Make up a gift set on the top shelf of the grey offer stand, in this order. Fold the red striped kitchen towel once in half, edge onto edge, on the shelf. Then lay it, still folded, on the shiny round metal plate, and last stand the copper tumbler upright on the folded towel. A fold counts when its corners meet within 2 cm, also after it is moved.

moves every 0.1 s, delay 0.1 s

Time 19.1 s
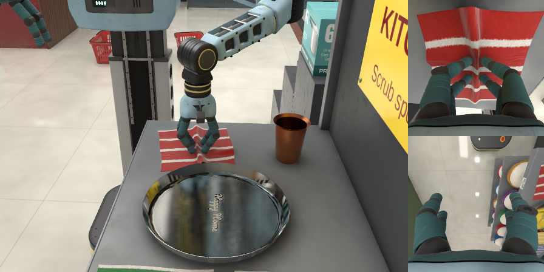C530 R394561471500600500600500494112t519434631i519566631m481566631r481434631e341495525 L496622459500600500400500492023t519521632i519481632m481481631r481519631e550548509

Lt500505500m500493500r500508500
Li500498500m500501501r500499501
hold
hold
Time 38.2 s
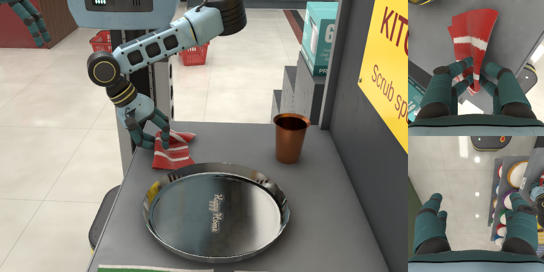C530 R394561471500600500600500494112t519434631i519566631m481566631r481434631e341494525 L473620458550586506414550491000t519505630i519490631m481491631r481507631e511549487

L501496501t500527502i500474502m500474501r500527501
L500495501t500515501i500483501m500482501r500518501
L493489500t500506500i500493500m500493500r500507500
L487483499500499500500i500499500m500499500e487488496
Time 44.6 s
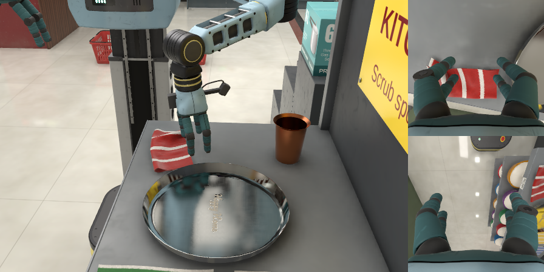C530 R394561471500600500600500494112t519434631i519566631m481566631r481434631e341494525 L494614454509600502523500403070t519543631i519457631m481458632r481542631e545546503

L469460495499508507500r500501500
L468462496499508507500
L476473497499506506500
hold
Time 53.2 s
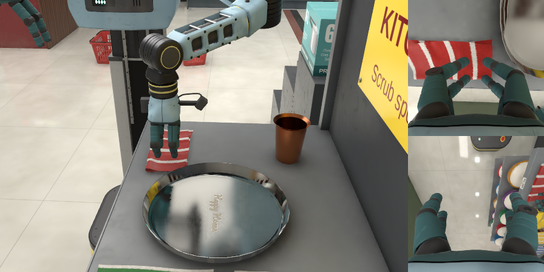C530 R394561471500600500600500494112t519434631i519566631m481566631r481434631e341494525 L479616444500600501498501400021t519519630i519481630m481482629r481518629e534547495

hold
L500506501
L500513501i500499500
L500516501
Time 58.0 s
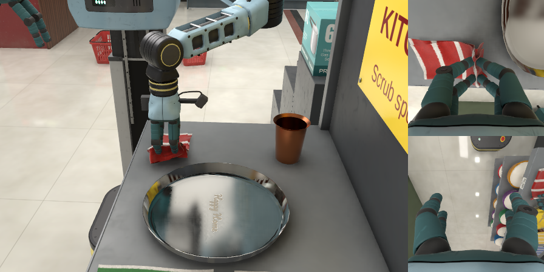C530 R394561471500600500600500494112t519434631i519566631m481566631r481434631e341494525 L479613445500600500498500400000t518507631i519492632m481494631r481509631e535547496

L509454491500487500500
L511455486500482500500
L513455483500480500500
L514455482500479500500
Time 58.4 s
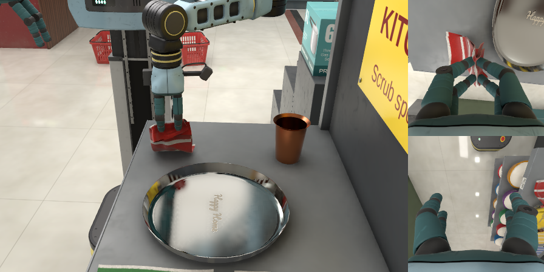C530 R394561471500600500600500494112t519434631i519566631m481566631r481434631e341494525 L481598442500600500510500401000t518507631i519492632m481494631r481509631e536541496

L512463486500483500500
L508477492500489500500
hold
hold
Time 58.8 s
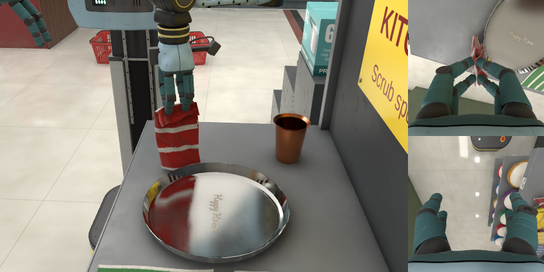C530 R394561471500600500600500494112t519434631i519566631m481566631r481434631e341494525 L486585437500600500530500405000t518507631i519492632m481494631r481509631e535536495

hold
hold
hold
hold
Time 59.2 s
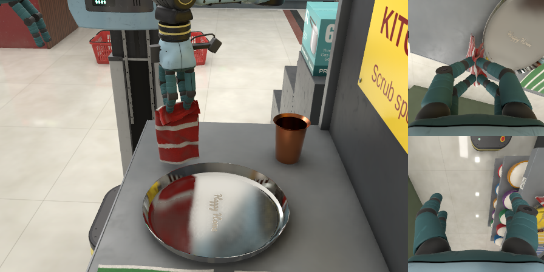C530 R394561471500600500600500494112t519434631i519566631m481566631r481434631e341494525 L486585437500600500532500405000t518507631i519492632m481494631r481509631e535536495

hold
hold
hold
hold
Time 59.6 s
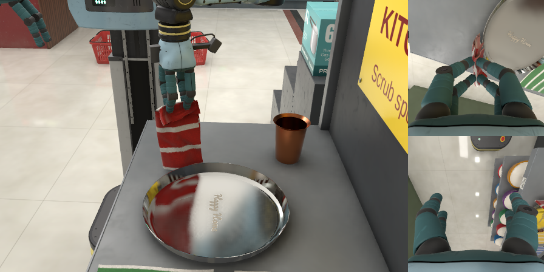C530 R394561471500600500600500494112t519434631i519566631m481566631r481434631e341494525 L486585437500600500532500405000t518507631i519492632m481494631r481509631e535536495

hold
hold
hold
hold
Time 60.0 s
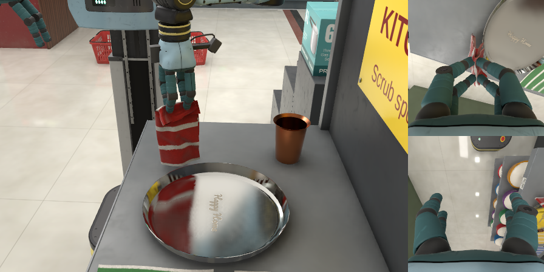C530 R394561471500600500600500494112t519434631i519566631m481566631r481434631e341494525 L486585437500600500532500405000t518507631i519492632m481494631r481509631e535536495

hold
hold
hold
hold
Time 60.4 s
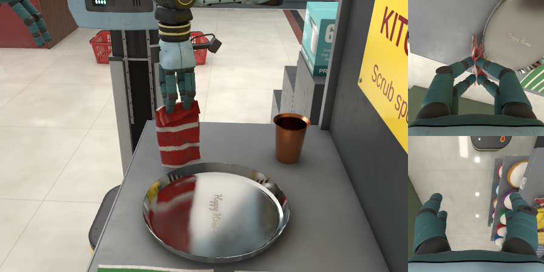C530 R394561471500600500600500494112t519434631i519566631m481566631r481434631e341494525 L486585437500600500532500405000t518507631i519492632m481494631r481509631e535536495

hold
hold
hold
hold
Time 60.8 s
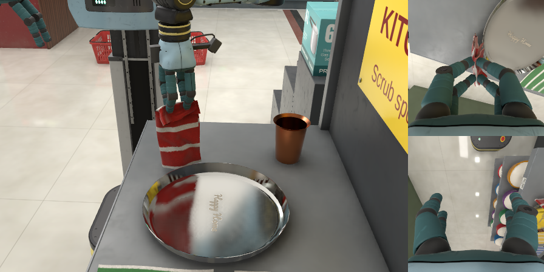C530 R394561471500600500600500494112t519434631i519566631m481566631r481434631e341494525 L486585437500600500532500405000t518507631i519492632m481494631r481509631e535536495

L513502487500497500500
L525505473500494500500
L528513465
L523520465
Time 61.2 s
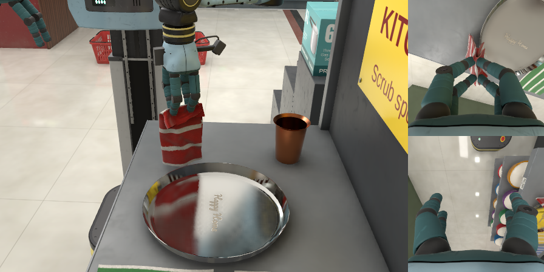C530 R394561471500600500600500494112t519434631i519566631m481566631r481434631e341494525 L489585433500600500534500406000t518507631i519492632m481494631r481509631e534536495

L518524466
L515524466498499499500
L514524465497500499500
L514524465496500499500
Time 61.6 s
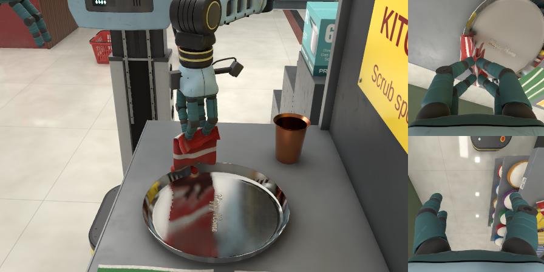C530 R394561471500600500600500494112t519434631i519566631m481566631r481434631e341494525 L496593421499600501537501407000t518507631i519492632m481494631r481509631e527539491

L514523465495500499500
L514524467492500499500
L513524471489500499500
L512524473485500499500
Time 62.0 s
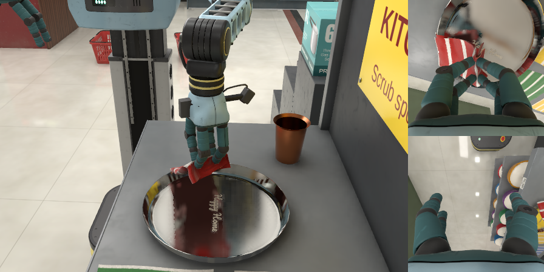C530 R394561471500600500600500494112t519434631i519566631m481566631r481434631e341494525 L501601408500600497537497407000t518507631i519492632m481494631r481509631e513542486

L512525475483500498500
L511525476483500498500
L510524479484500499500
L508521482486500499500
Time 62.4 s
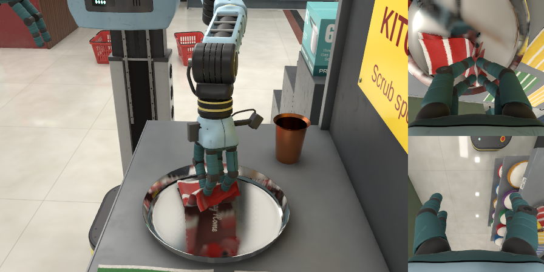C530 R394561471500600500600500494112t519434631i519566631m481566631r481434631e340494525 L505610399501598481536481409000t518507631i519492632m481494631r481509631e510546486

L507520485487500499500
L506518487488500499500m500542460
L504513491491500499500
hold
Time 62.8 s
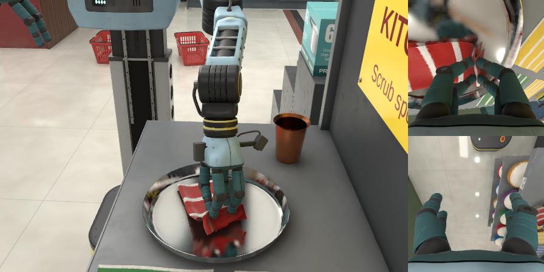C530 R394561471500600500600500494112t519434631i519566631m481566631r481434631e340494525 L508617392502594466536468412000t518507631i519492632m481494631r481509631e510550487

hold
hold
hold
hold
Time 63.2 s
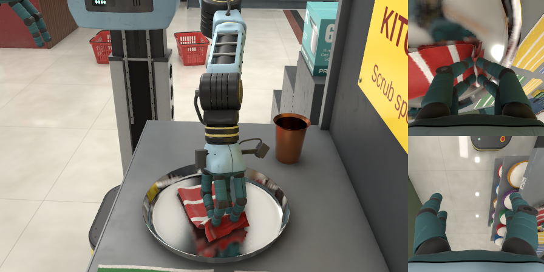C530 R394561471500600500600500494112t519434631i519566631m481566631r481434631e340494525 L508619391503593462536464414000t518507631i519492632m481494631r481509631e509552487

hold
L499498504
hold
L500498504
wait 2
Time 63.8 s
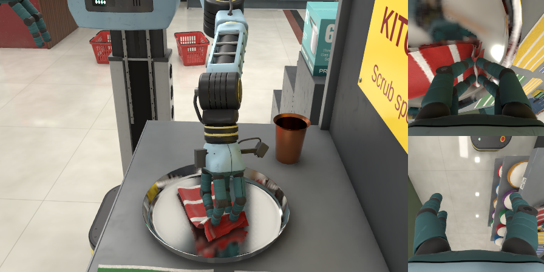C530 R394561471500600500600500494112t519434631i519566631m481566631r481434631e340494525 L508618391503593462536464414000t518507631i519492632m481494631r481509631e511551487

hold
Lt501469478i500544460m500542462r500457462
L500498503t501484490i500530479m500528480r500471480
Lt501518502i500493499m500490500r500509500
Lt501543501i500459500m500457501r500540500
Lt501546500i500451499m500450499r500546499
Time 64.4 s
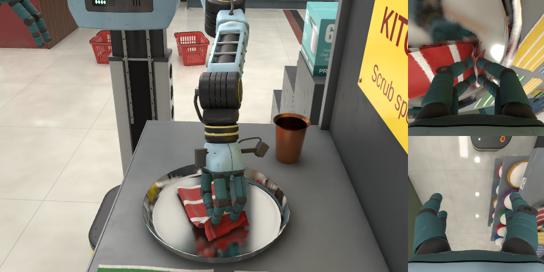C530 R394561471500600500600500494112t519434631i519566631m481566631r481434631e340494525 L508618391502593462536464414000t518509630i519493631m481494630r481510631e511551487

Li500460499m500460499r500537499
Lt500511498i500472497m500482498r500517498
Li500477497
Li500478497r500501500
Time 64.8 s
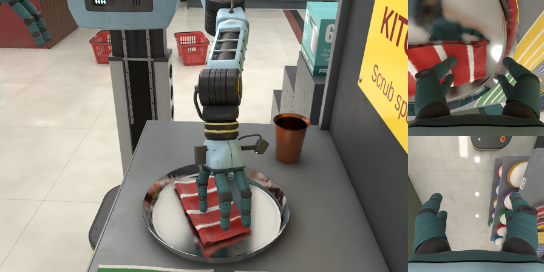C530 R394561472500600500600500494112t519434631i519566631m481566631r481434631e341494525 L508617391503593462536464414080t519554631i519458631m481448631r481552631e511551487

Li500479497
Li500480496
L500505501i500482496
Li500483496
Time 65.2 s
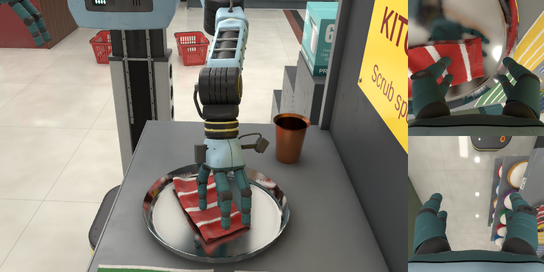C530 R394561471500600500600500494112t519434631i519566631m481566631r481434631e341494525 L508616392503593463536465414089t519553631i519448631m481447631r481553631e511551487

L500504500i500486497
L500501500i500489498
L500488500
L501472501i500495500
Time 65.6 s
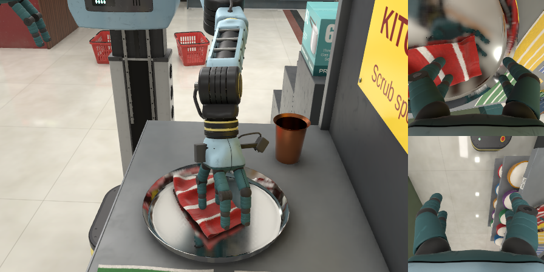C530 R394561471500600500600500494112t519434631i519566631m481566631r481434631e341494525 L508616392502593464536465413098t519553631i519439629m481447631r481553631e511550487

L505459508499504498500i500502501
L510455520501509495500i500510503
L517460535503517491500i500512502
L524466547506523487500e555478526
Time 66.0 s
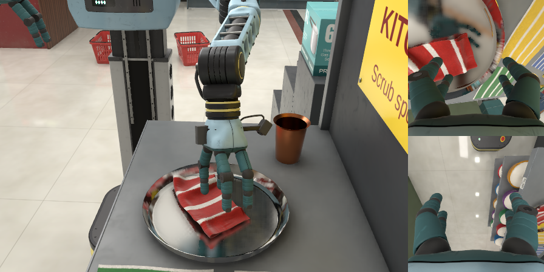C530 R394561471500600500600500494112t519434631i519566631m481566631r481434631e340494525 L509606393503593463532464412100t519553631i519437629m481447631r481553631e522545489

L528472555507527485500i500505501e555479532
L530475559509529484500
L530478560509530484500
L530480560509530483500
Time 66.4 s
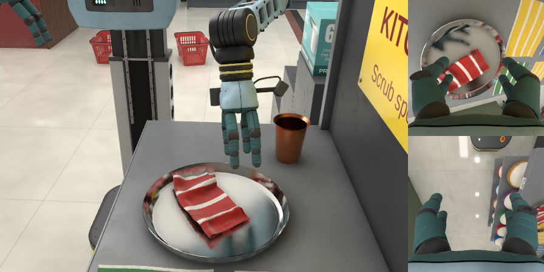C530 R394561471500600500600500494112t519434631i519566631m481566631r481434631e340494525 L518595410509594467500467406091t519553631i519446631m481447631r481553631e541538500

L530483561509529484500
L531487561509528484500
L532492562509527485500
L532496562508526485500
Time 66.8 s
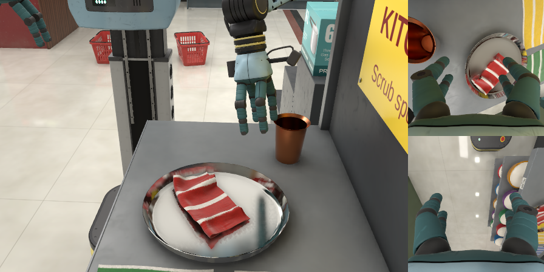C530 R394561471500600500600500494112t519434631i519566631m481566631r481434631e341494525 L528589430516594471463479410091t519553631i519446631m481447631r481553631e555535514

L532498563508526485500
L529499560508525486500
L521500543506517490500
L511500523504509494500
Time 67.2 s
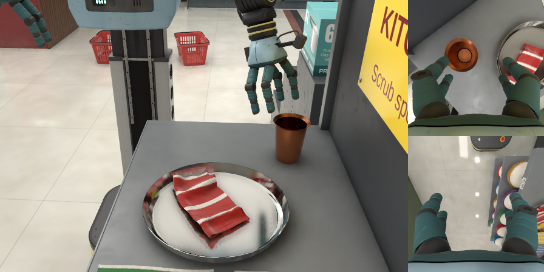C530 R394561471500600500600500494112t519434631i519566631m481566631r481434631e341494525 L539588450524593472435494424091t519553631i519447631m481447631r481553631e564536532

hold
L500500502
hold
hold
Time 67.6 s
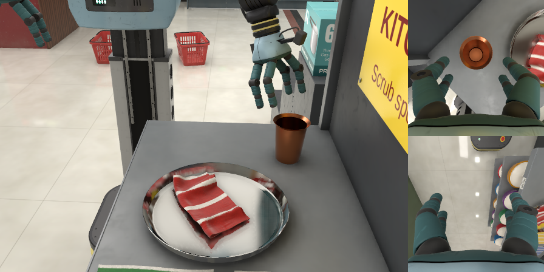C530 R394561471500600500600500494112t519434631i519566631m481566631r481434631e341494525 L542588456526593473429500430091t519553631i519447631m481447631r481553631e565537537

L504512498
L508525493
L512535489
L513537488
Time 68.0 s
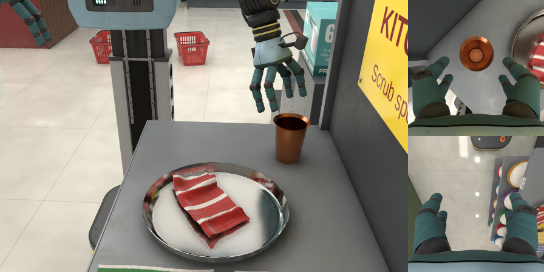C530 R394561471500600500600500494112t519434631i519566631m481566631r481434631e341494525 L543592455526593474429500430091t519553631i519447631m481447631r481553631e565537537

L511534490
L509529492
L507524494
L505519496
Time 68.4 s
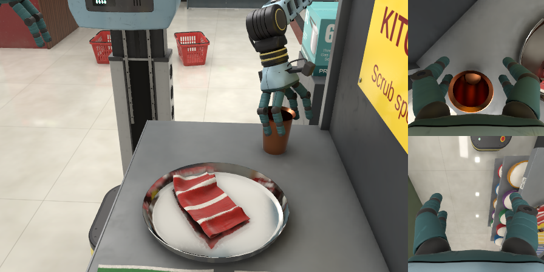C530 R394561471500600500600500494112t519434631i519566631m481566631r481434631e341494525 L547604451526593474429500430091t519553631i519447631m481447631r481553631e564539534

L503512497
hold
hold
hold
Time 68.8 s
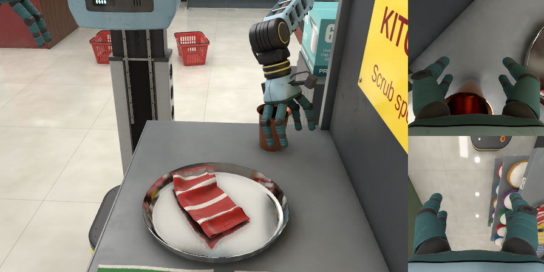C530 R394561471500600500600500494112t519434631i519566631m481566631r481434631e341494525 L549609449526593474429500430091t519553631i519447631m481447631r481553631e564540532

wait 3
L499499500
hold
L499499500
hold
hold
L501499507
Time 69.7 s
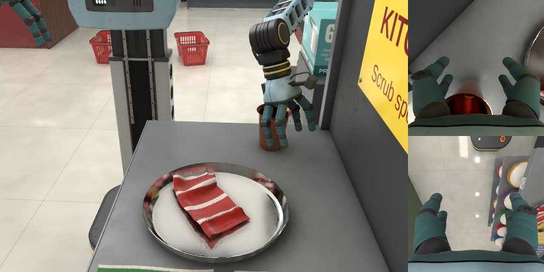C530 R394561471500600500600500494112t519434631i519566631m481566631r481434631e341494525 L549609449526593474429500430091t519553631i519447631m481447631r481553631e563540532

L501499514
L497499520
L492499521
L487499521
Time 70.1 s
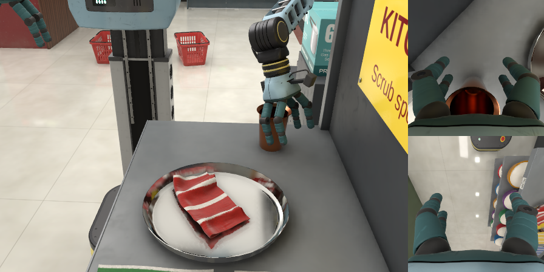C530 R394561471500600500600500494112t519434631i519566631m481566631r481434631e341494525 L549609453526593473429500430091t519553631i519447631m481447631r481553631e564540535

L483499520
L482499519
L482499518
L487499513
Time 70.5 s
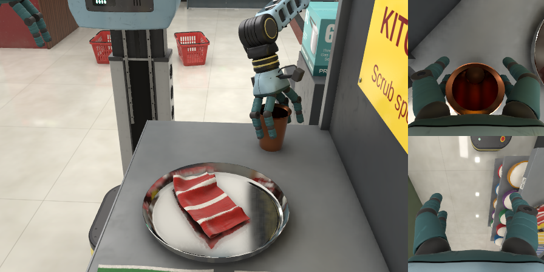C530 R394561471500600500600500494112t519434631i519566631m481566631r481434631e341494525 L543609460527593473429500430091t519553631i519447631m481447631r481553631e565540539

L493499508
hold
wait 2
Lt500494500i500504500m500505500r500495500
hold
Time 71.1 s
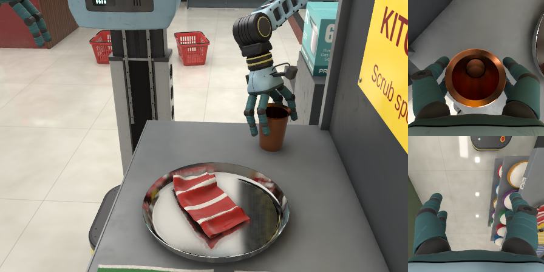C530 R394561471500600500600500494112t519434631i519566631m481566631r481434631e341494525 L541609462526593473429500430091t519553631i519447631m481447631r481553631e566540540

Lt500494500i500504500r500495500
Lt500494500i500504500m500505500r500495500
Lt500494500i500505500m500505500r500495500
Lt500494500m500505500r500495500
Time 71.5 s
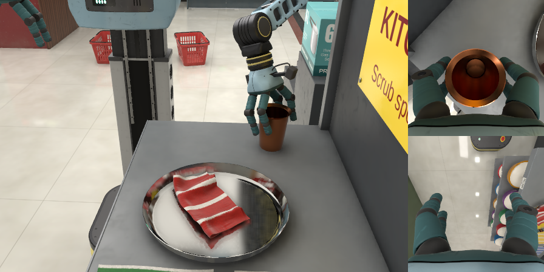C530 R394561471500600500600500494112t519434631i519566631m481566631r481434631e341494525 L541609462526593474429500430079t519546631i519451631m481451631r481548631e566540540

Lt500494500i500505500m500505500r500495500
Lt500494500i500505500m500505500r500495500
Lt500495500i500505500m500505500r500495500
Lt500495500i500505500m500505500r500495500
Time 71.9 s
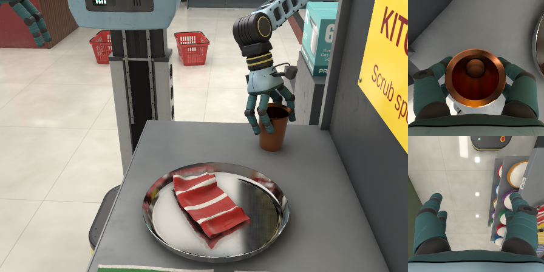C530 R394561471500600500600500494112t519434631i519566631m481566631r481434631e341494525 L541609462526593474429500430067t519538631i519456631m481457631r481542631e566540540

Lt500495500i500505500m500505500r500495500
Lt500495500i500505500m500505500r500495500
Lt500495500i500505500m500505500r500495500
Lt500501500i500505500m500500499r500499500
